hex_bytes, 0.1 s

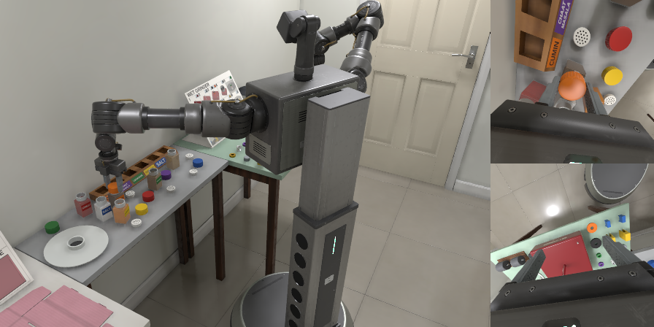R 303 734 1793, -1 100 0, -59 0 -81, 110. L -507 899 1343, -1 100 0, 92 1 -38, 46. Base. Camera 996, 0 51 86, 100 0 0

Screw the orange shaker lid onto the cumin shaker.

8008008008008008000008028017FB8007FDA30B2D800800800
